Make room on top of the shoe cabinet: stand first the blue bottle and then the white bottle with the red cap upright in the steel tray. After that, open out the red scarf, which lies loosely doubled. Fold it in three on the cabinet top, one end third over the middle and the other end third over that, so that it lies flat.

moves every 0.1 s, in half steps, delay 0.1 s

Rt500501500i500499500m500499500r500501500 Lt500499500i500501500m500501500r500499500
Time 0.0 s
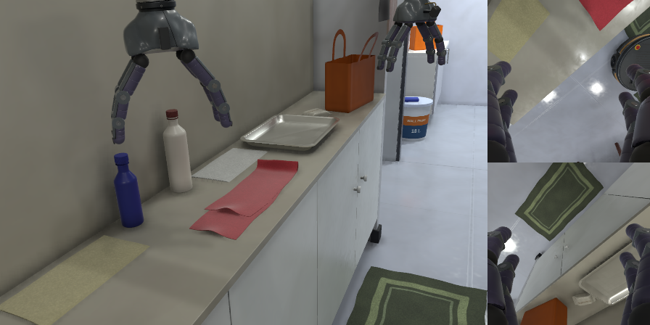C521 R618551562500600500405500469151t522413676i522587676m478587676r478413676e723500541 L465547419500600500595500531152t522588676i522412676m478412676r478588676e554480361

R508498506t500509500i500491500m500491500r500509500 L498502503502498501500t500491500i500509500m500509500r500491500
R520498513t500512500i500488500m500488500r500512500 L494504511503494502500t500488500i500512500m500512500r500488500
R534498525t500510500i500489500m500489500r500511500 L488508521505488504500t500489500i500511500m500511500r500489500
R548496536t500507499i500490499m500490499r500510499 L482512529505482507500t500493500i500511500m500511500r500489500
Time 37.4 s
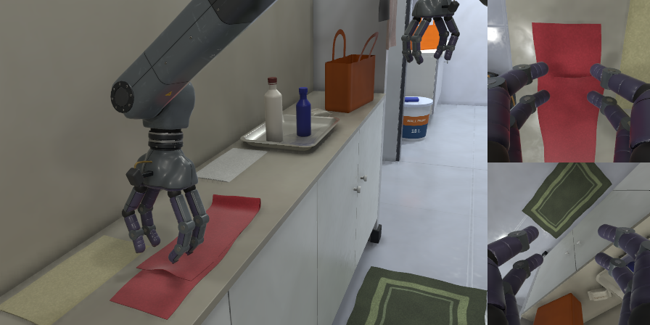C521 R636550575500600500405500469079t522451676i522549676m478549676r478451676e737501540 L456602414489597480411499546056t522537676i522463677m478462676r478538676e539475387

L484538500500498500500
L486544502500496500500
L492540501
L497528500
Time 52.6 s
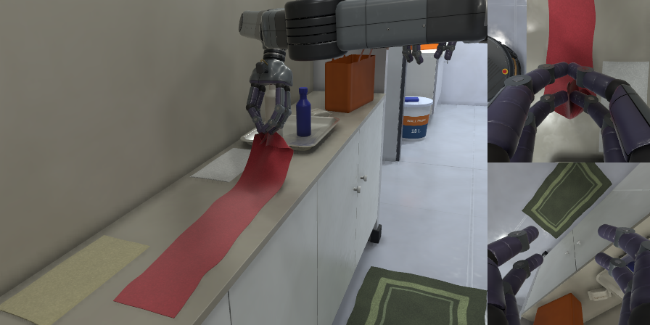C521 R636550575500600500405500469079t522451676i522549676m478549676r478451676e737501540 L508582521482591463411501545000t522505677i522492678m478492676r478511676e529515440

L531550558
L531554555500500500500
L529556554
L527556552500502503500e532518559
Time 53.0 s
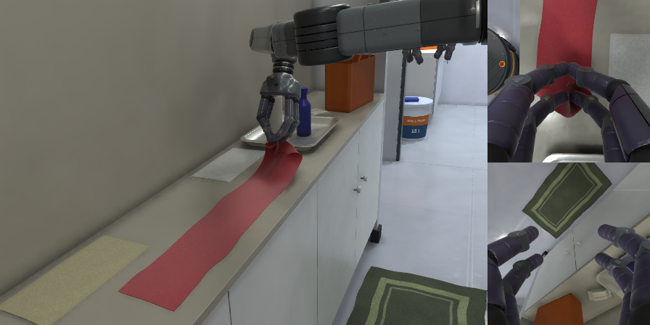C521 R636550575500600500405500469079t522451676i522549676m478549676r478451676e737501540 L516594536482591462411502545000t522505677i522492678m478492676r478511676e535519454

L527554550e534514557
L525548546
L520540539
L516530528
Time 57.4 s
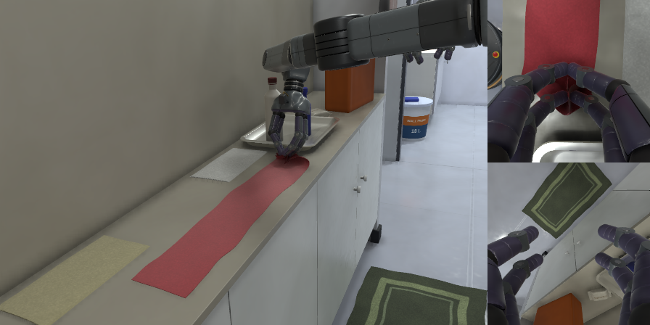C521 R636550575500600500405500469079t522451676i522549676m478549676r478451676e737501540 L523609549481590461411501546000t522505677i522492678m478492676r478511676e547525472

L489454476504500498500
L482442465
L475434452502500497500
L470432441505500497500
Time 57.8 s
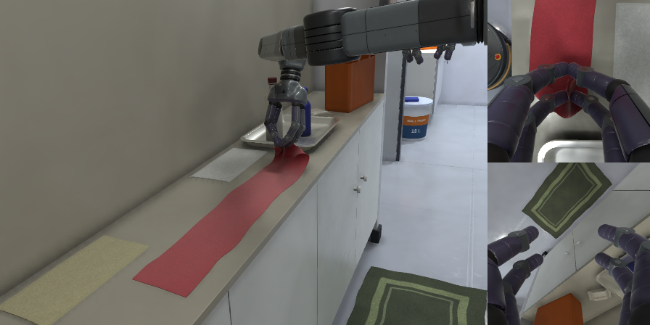C521 R636550575500600500405500469079t522451676i522549676m478549676r478451676e737501540 L520598544481591464411500546000t522505677i522492678m478492676r478511676e541521465

L463436430505498497500
L460446422505498497500
L456460414505500494500
L454470407505500494500
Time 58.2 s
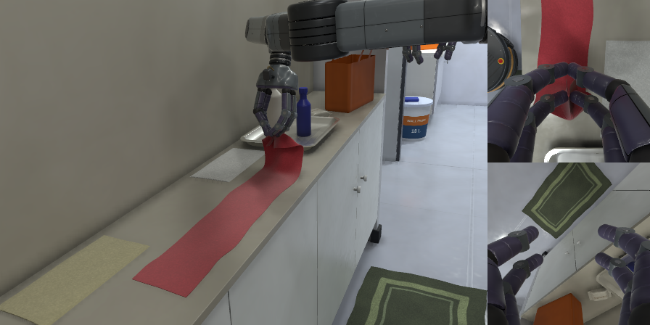C521 R636550575500600500405500469079t522451676i522549676m478549676r478451676e737501540 L512586528483594469411499546000t522505677i522492678m478492676r478511676e531516446

L452484403505500497500
L452496403505498497500
L452506403507498495500
L451514405507500495500
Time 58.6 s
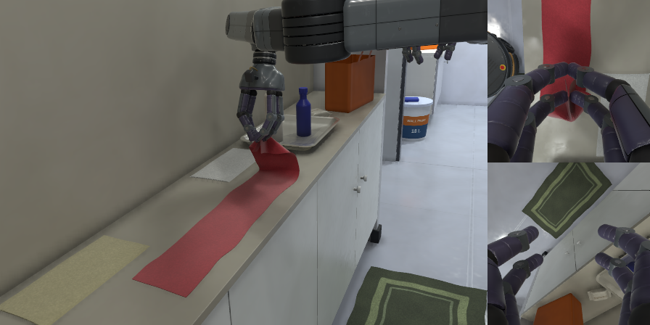C521 R636550575500600500405500469079t522451676i522549676m478549676r478451676e737501540 L501583507486595474411500546000t522505677i522492678m478492676r478511676e526513423

L454522410504500495500
L459528416504500495500
L463534425504500498500
L465538431
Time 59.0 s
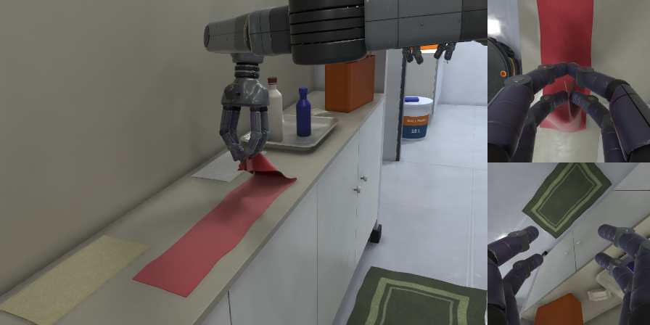C521 R636550575500600500405500469079t522451676i522549676m478549676r478451676e737501540 L491589488489597478411500546000t522505677i522492678m478492676r478511676e527511403

L467542435501500498500
L469546437
L472548445
L478544454
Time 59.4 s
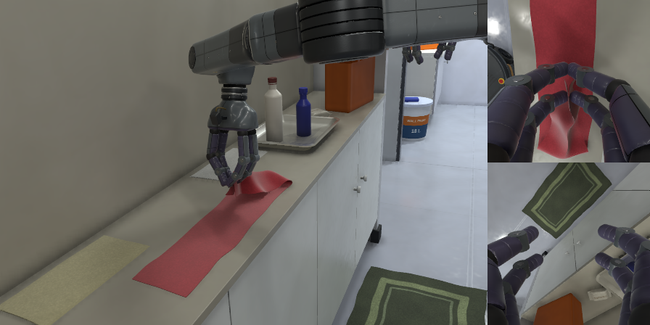C521 R636550575500600500405500469079t522451676i522549676m478549676r478451676e737501540 L484598474490597478411501546000t522505677i522492678m478492676r478511676e530510393

L483532466503500500500
L489522476
L496510486t500491494i500516491m500511494r500487494
L498502493t500507497i500498496m500496498r500502498
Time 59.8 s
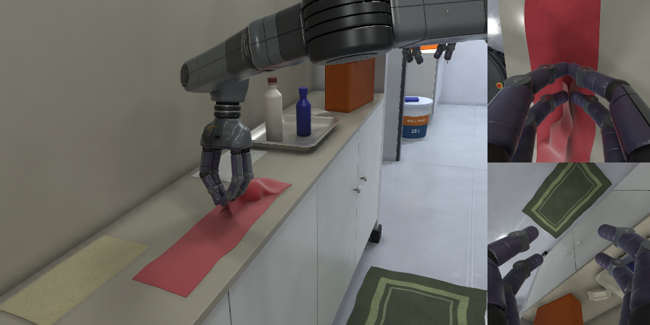C521 R636550575500600500405500469079t522451676i522549676m478549676r478451676e737501540 L481605468490597479411501546000t522505677i522492678m478492676r478511676e531509390

L498498496t500518499i500485498m500485500r500512500
L498498496t500517500i500483500m500484501r500515501
L498498496
L498498496m500495500r500505500
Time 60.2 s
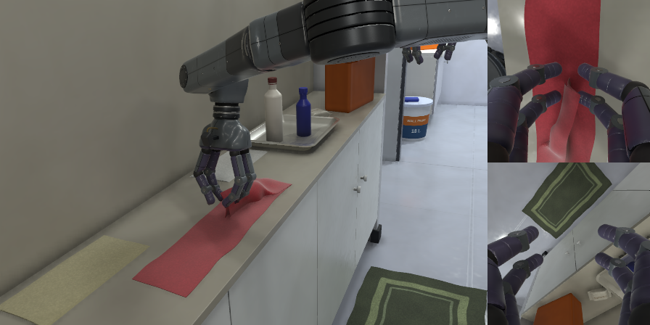C521 R636550575500600500405500469079t522451676i522549676m478549676r478451676e737501540 L480605466490597480411500546025t522523676i522479676m478478676r478522676e531509389

L498498496m500499500r500501500
L498496496t500502500i500497500m500498500r500502500
L500488497
L501476498t500496500i500505500m500504500r500496500
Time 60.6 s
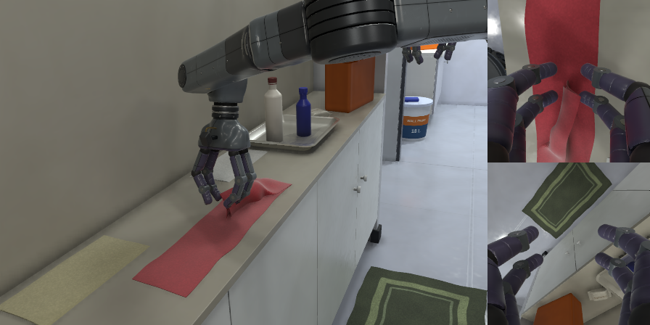C521 R636550575500600500405500469079t522451676i522549676m478549676r478451676e737501540 L480605465490597480411500546031t522525676i522475676m478475676r478525676e531508388

L503464502
L508458509501500498500t500495500r500495500
L522476527508500496500t500498500i500503499
L537498547513500493500t500494498i500509497m500508497r500491497
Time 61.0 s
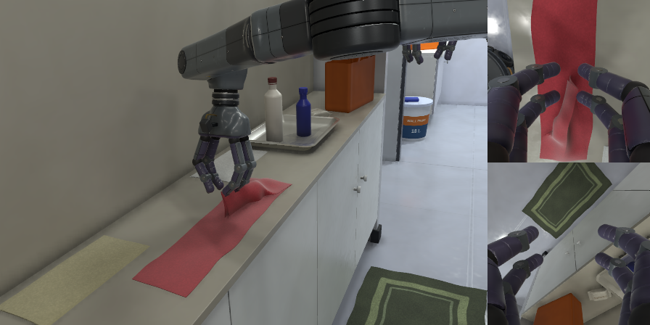C521 R636550575500600500405500469079t522451676i522549676m478549676r478451676e737501540 L481597467490598481411500546022t522520676i522479676m478479676r478521676e532507387

L546510557516500490500t500498499i500504499m500503499r500497499
L547512560517500491500t500501501i500498501m500500501r500501501
L542512554516498492500
L535510543513500493500i500497501r500502501
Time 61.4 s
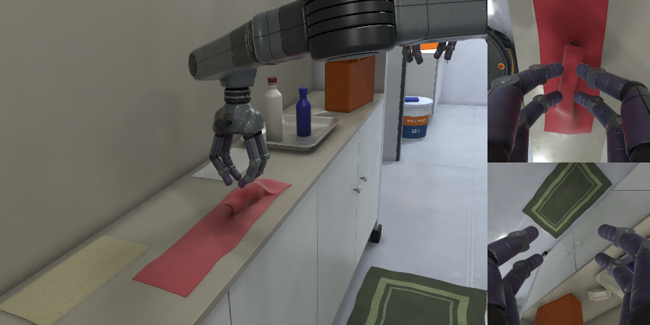C521 R636550575500600500405500469079t522451676i522549676m478549676r478451676e737501540 L490599478496600491411500546015t522518675i522484675m478482675r478518675e531508388

L523506529509500495500
L516504518507500498500
L508502509504500498500
hold
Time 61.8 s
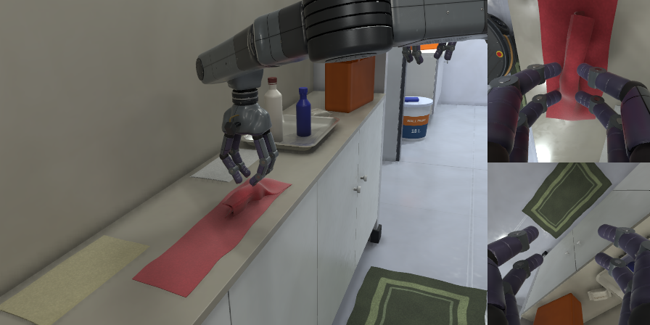C521 R636550575500600500405500469079t522451676i522549676m478549676r478451676e737501540 L496600486500600499411500546020t522520676i522481676m478480676r478519676e531508390

hold
hold
L508502512t500494500i500505500m500505500r500495500
L517502526
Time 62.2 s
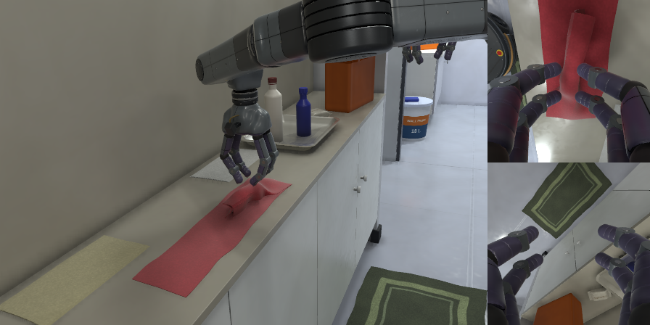C521 R636550575500600500405500469079t522451676i522549676m478549676r478451676e737501540 L496600486500600499411501545020t522519676i522481676m478481676r478519676e531509390

L528504545i500505500m500505500r500495500
L535504559t500496498i500506498m500506498r500494498
L544506573t500499500i500501500m500501500r500499500
L547508579
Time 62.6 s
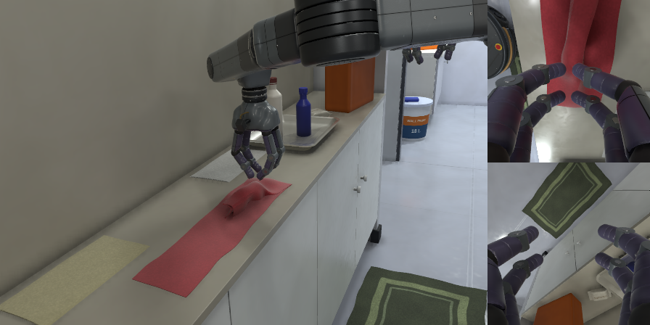C521 R636550575500600500405500469079t522451676i522549676m478549676r478451676e737501540 L503601497500600499411501546006t522512675i522488675m478487675r478512675e529511396

L543516568m500499501e489514555
L531526550e493510548
L518536529e495506535
L507544511
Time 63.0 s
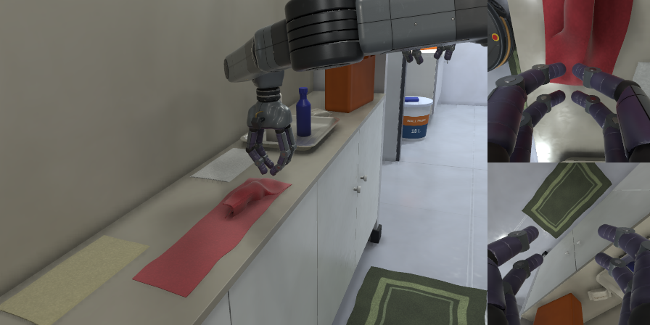C521 R636550575500600500405500469079t522451676i522549676m478549676r478451676e737501540 L511606510500600499411501546008t522513676i522487676m478486676r478513676e527514408

L493538489
L484528475
L476512466
L473502460
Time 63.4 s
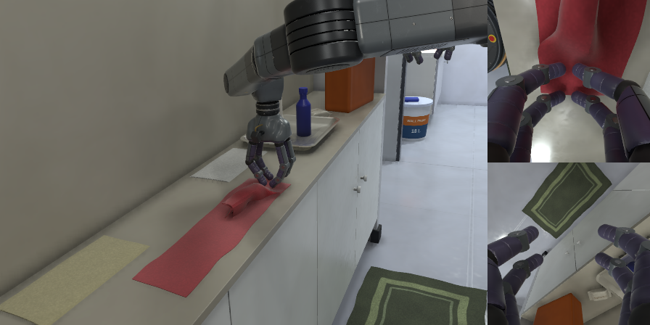C521 R636550575500600500405500469079t522451676i522549676m478549676r478451676e737501540 L509614508500600499411501546008t522513676i522487676m478486676r478513676e527515410

L471498459
L471498459
L471500459
L471500459
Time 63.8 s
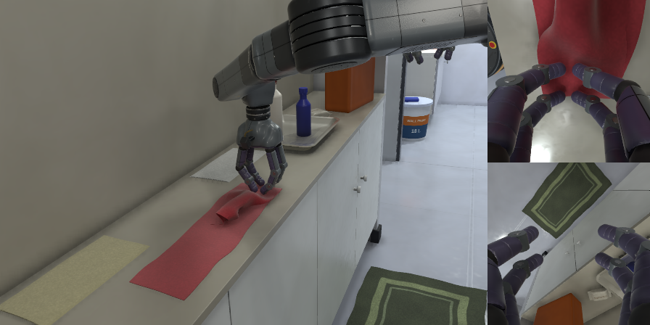C521 R636550575500600500405500469079t522451676i522549676m478549676r478451676e737501540 L503613500500600499411501546008t522513676i522487676m478486676r478513676e528514403

L471500459
L473498460
L471498459
L471498459
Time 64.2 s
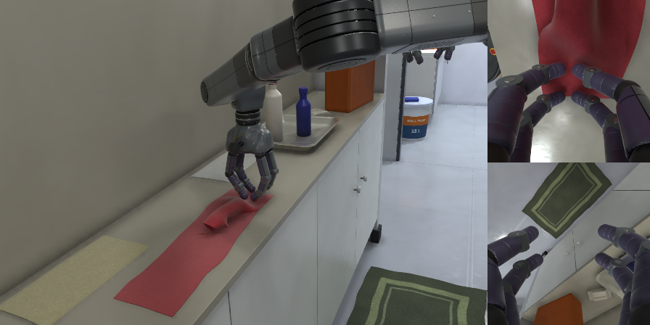C521 R636550575500600500405500469079t522451676i522549676m478549676r478451676e737501540 L496613490500600500411501546008t522513676i522487676m478486676r478513676e529512397

L472500458
L472500458
L471500459
L471500462
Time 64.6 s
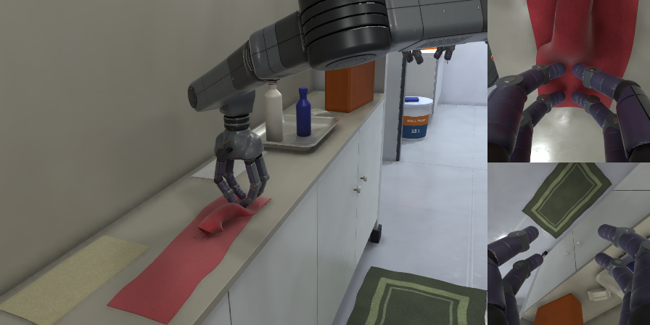C521 R636550575500600500405500469079t522451676i522549676m478549676r478451676e737501540 L490613481500600499411501546008t522513676i522487676m478486676r478513676e530510391

L473500460
L471498459
L471498459
L471500459
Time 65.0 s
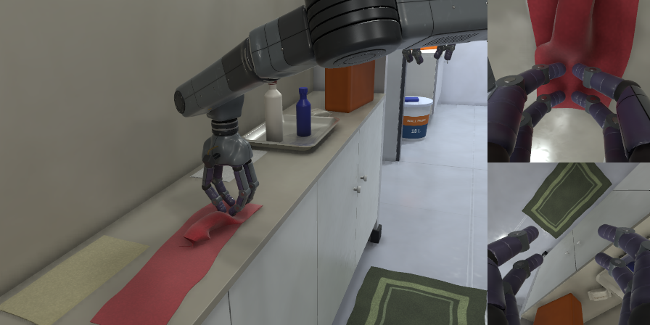C521 R636550575500600500405500469079t522451676i522549676m478549676r478451676e737501540 L483613472500600500411501546008t522513676i522487676m478486676r478513676e532509387

L472498458
L474494459t500504500i500496500m500497500r500504500
L475480460t500506500i500494500m500494500r500506500
L477464459e512496472
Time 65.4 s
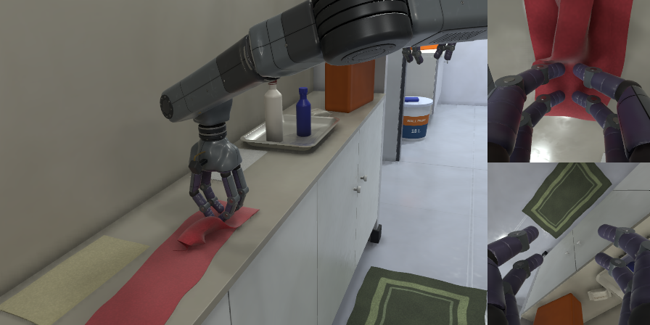C521 R636550575500600500405500469079t522451676i522549676m478549676r478451676e737501540 L477612463501600499411501546012t522515676i522485676m478485676r478515676e533507383

L480452461
L483448464
L488458473
L492470484
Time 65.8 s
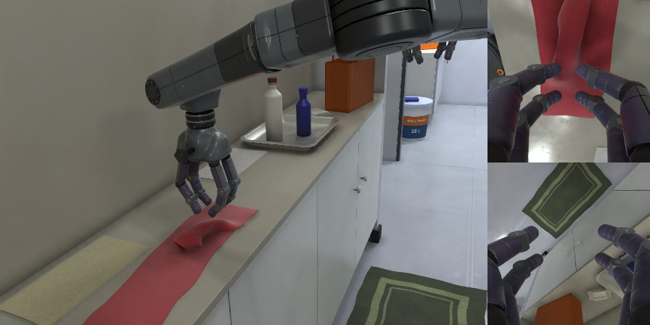C521 R636550575500600500405500469079t522451676i522549676m478549676r478451676e737501540 L473602455500600500411500546019t522519676i522481676m478481676r478519676e536505377

L496486492
hold
hold
L500500497502504501500t500508500i500492500m500492500r500508500
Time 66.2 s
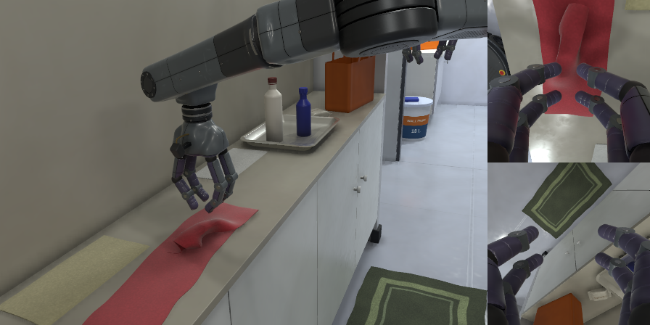C521 R636550575500600500405500469079t522451676i522549676m478549676r478451676e737501540 L472600453500600500411501546019t522519676i522481676m478481676r478519676e537505375

L496498492503510502500t500516500i500484500m500484500r500516500
L496498486506516502500t500516500i500483500m500483500r500517500
L494498482509520502500i500489500m500489500r500511500
L490498477510526503500
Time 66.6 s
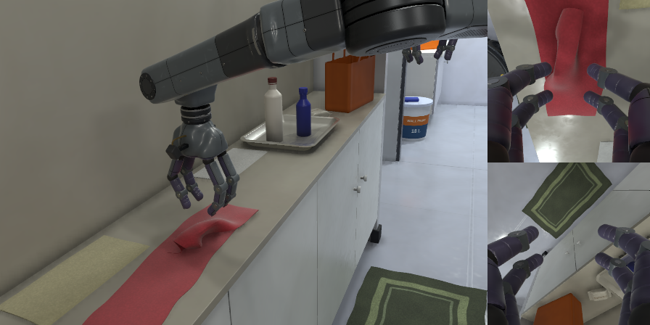C521 R636550575500600500405500469079t522451676i522549676m478549676r478451676e737501540 L471599451499600503416498554051t522535676i522465676m478465676r478535676e538504373

L488496473512532504500e518504471
L487496472513534503500
L487498472515532504500
L485500470513532506500
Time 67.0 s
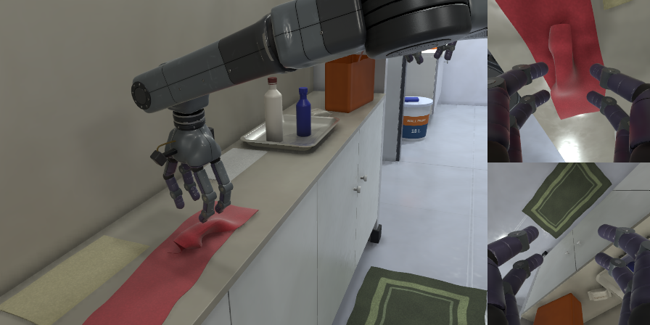C521 R636550575500600500405500469079t522451676i522549676m478549676r478451676e737501540 L469599447498599511429491569055t522537676i522463676m478463676r478537676e542504367

L486498473513534506500
L486498473513534503500
L486498473513532503500
L484500472512532504500
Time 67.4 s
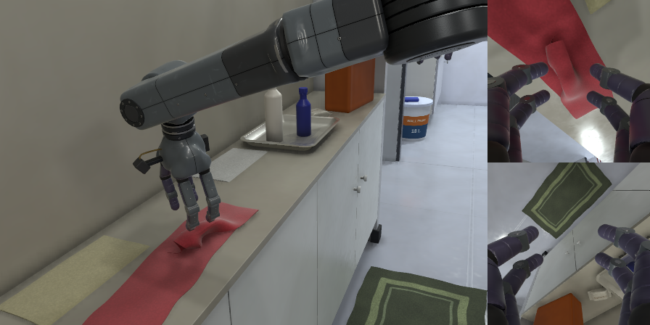C521 R636550575500600500405500469079t522451676i522549676m478549676r478451676e737501540 L465598440500597522452480585055t522537676i522463676m478463676r478537676e545505363

Re500500500 L483502474513534506500e507522491
L483502476515534504500
L483502476513534503500
L483502479512534504500
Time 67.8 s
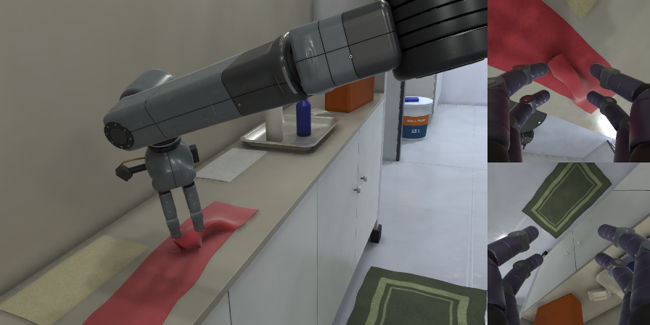C521 R636550575500600500405500469079t522451676i522549676m478549676r478451676e737501540 L462599435504595532475470592055t522537676i522463676m478463676r478537676e547509361

L484504482513532506500
L484504482513532506500
L483504479512534504500
L482504481513534503500
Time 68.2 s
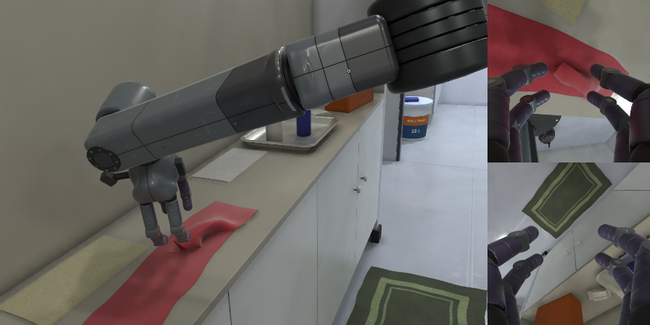C521 R636550575500600500405500469079t522451676i522549676m478549676r478451676e737501540 L458599431509592539497462592055t522537676i522463676m478463676r478537676e546513362

L482506484513534503500
L482506484512532504500
L482506484512530504500
L483504486510526503500
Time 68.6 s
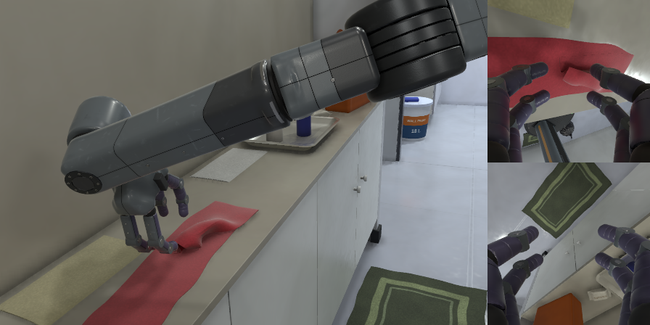C521 R636550575500600500405500469079t522451676i522549676m478549676r478451676e737501540 L455600428518588544521453585055t522537676i522463676m478463676r478537676e542516368

L486504489508522503500e482514532
L491504493505516504500
L495502496503510502500
L498500499502506501500
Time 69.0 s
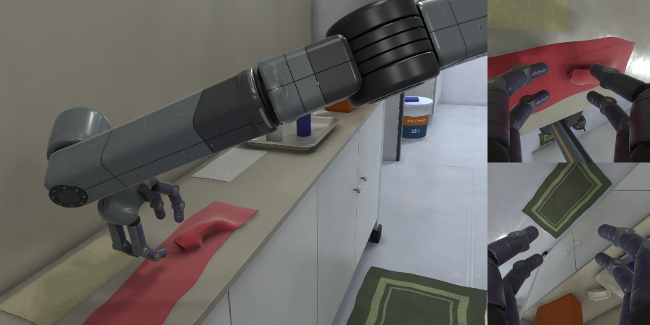C521 R636550575500600500405500469079t522451676i522549676m478549676r478451676e737501540 L452601425524585547537448577055t522537676i522463676m478463676r478537676e538518375

hold
hold
hold
L501500498498494499500t500497499i500504499m500504499r500496499
L503498500496490499500t500493498i500509498m500509498r500491498
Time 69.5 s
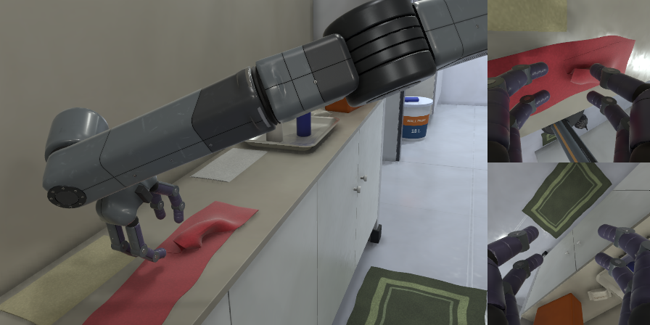C521 R636550575500600500405500469079t522451676i522549676m478549676r478451676e737501540 L452601425524585546539448576055t522537676i522463676m478463676r478537676e537518376

L504498501493484499500t500499500i500501500m500501500r500499500
L505498504490478500500
L506498505489474501500
L506496505486470502500
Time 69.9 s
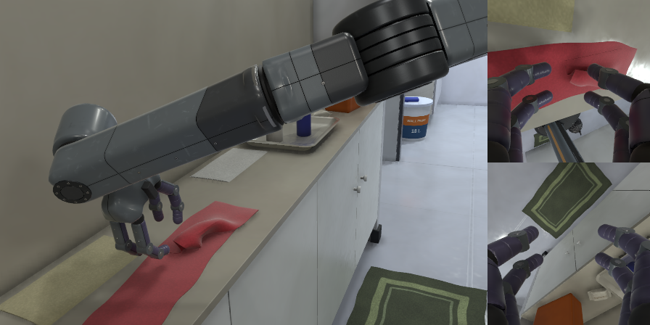C521 R636550575500600500405500469079t522451676i522549676m478549676r478451676e737501540 L452601425519587545529451582049t522534676i522466675m478466676r478534676e539517372

L506496505486468502500
L506496505487468500500
L506498505486466499500
L505498507484466500500e512484484
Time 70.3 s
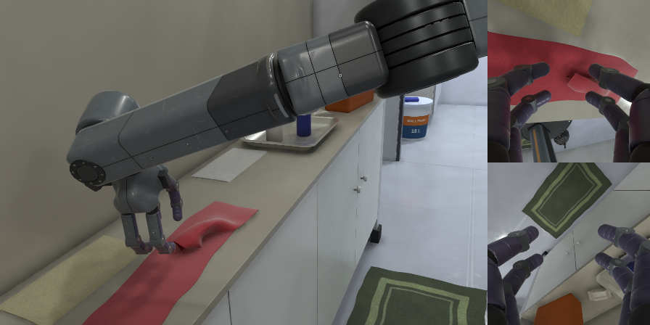C521 R636550575500600500405500469079t522451676i522549676m478549676r478451676e737501540 L453601426509592538509461592051t522535676i522465676m478465676r478535676e544514365

L507498508486468502500e508488486
L508498506487468500500e506484489
L506498505486466499500e502482497
L505498507484466500500
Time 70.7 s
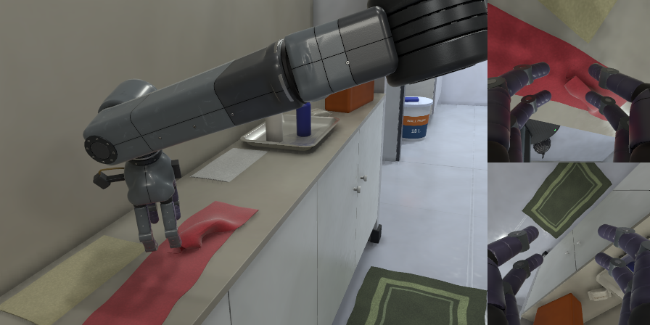C521 R636550575500600500405500469079t522451676i522549676m478549676r478451676e737501540 L454601427500596529484471594051t522535676i522465676m478465676r478535676e546510362

L507498508484468500500
L505500507486468499500
L505498507486466499500
L505500507484466500500
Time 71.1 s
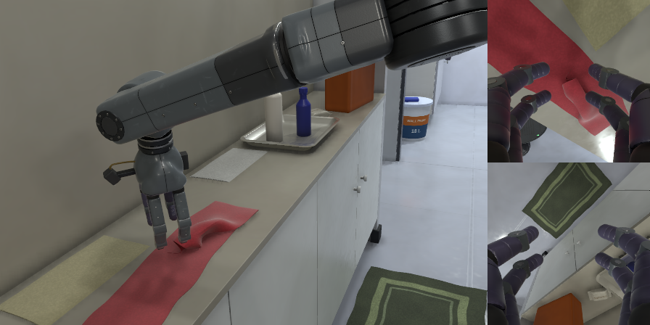C521 R636550575500600500405500469079t522451676i522549676m478549676r478451676e737501540 L455601428494598518464481591051t522535676i522465676m478465676r478535676e545506363

L505500507484468500500
L505500507484468500500
L503500505484466500500
L503502505484468500500e487500520
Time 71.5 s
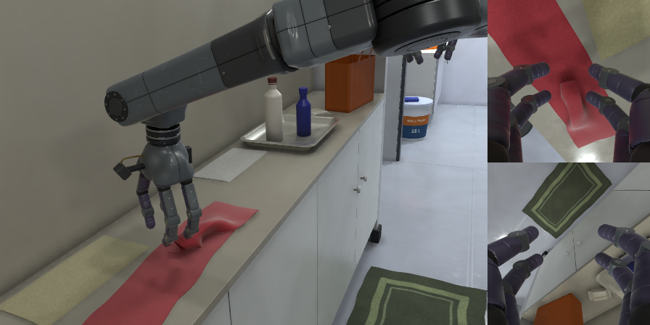C521 R636550575500600500405500469079t522451676i522549676m478549676r478451676e737501540 L456601429491600504439492579051t522535676i522465676m478465676r478535676e543503366

L502502504486470499500
L502502507487472500500
L505512507490478500500
L508522509494488501500
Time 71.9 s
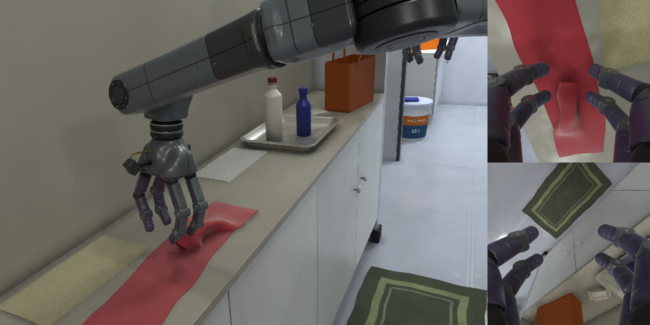C521 R636550575500600500405500469079t522451676i522549676m478549676r478451676e737501540 L456602429492599491422499562051t522535676i522465676m478465676r478535676e539503371

L508534506497494500500
L506544505
L503542502
L502530501
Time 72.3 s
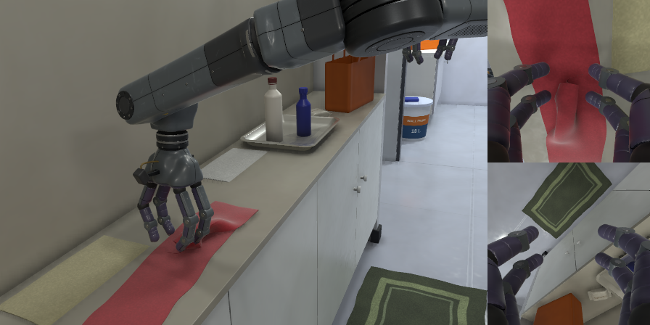C521 R636550575500600500405500469079t522451676i522549676m478549676r478451676e737501540 L458609431492599488418501557051t522535676i522465676m478465676r478535676e537504375

L504516501
hold
hold
Lt500495500i500504500m500504500r500496500
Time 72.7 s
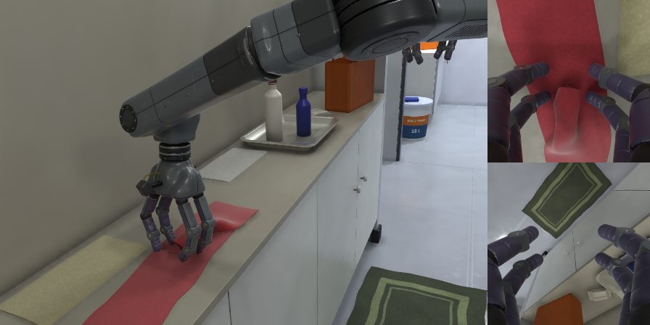C521 R636550575500600500405500469079t522451676i522549676m478549676r478451676e737501540 L458613431492599488418501557051t522535676i522465676m478465676r478535676e537504376

Li500505500m500505500r500495500
Lt500495500m500505500r500495500
Lt500495500i500505500m500505500r500495500
Lt500495500i500504500m500505500r500495500
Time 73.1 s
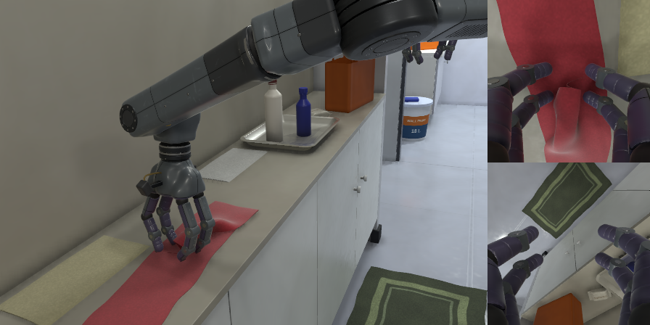C521 R636550575500600500405500469079t522451676i522549676m478549676r478451676e737501540 L458613431492599488418500557042t522530676i522469676m478469676r478531676e537504376

Lt500495500i500504500m500505500r500495500
Lt500495500i500504500m500505500r500495500
Lt500495500i500504500m500505500r500495500
Lt500495500i500504500m500505500r500495500
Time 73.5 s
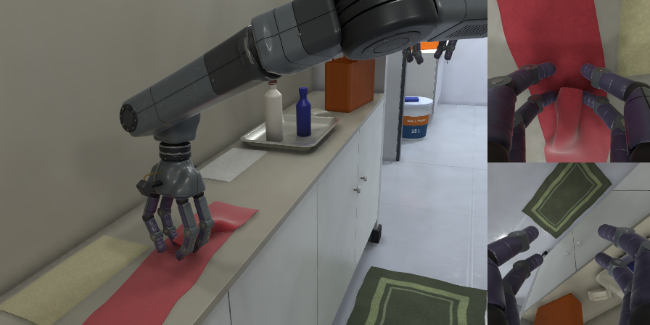C521 R636550575500600500405500469079t522451676i522549676m478549676r478451676e737501540 L458613431492599488418500557031t522524676i522474676m478475676r478525676e537504376

Lt500495500i500504500m500505500r500495500
Lt500495500i500504500m500505500r500495500
Lt500495500i500504500m500505500r500495500
Lt500495500i500504500m500505500r500495500
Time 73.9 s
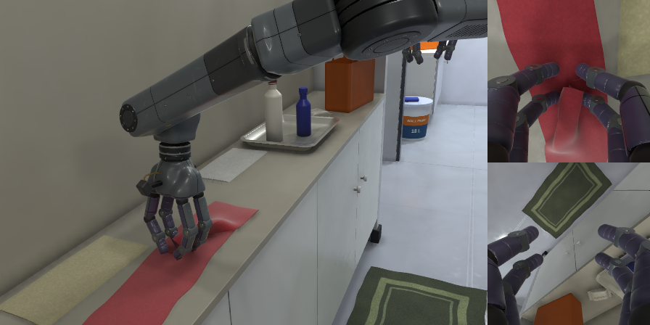C521 R636550575500600500405500469079t522451676i522549676m478549676r478451676e737501540 L458613431492599488418500557019t522517676i522479676m478481676r478519676e537504376

Lt500495500i500504500m500505500r500495500
Lt500495500i500504500m500505500r500495500
Lt500495500i500504500m500505500r500495500
Lt500495500i500504500m500506500r500495500
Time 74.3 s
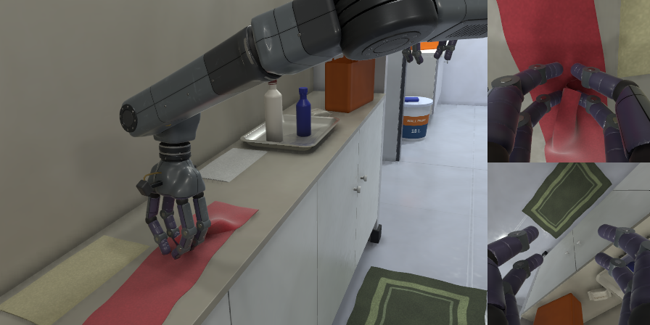C521 R636550575500600500405500469079t522451676i522549676m478549676r478451676e737501540 L458613431492599488418500557008t522510676i522483676m478486676r478514676e537504376

Lt500495500i500504500m500506500r500494500
Lt500495500i500505500m500507499r500493499
Lt500496500i500505500m500509499r500492499
Li500505500m500504498r500497498
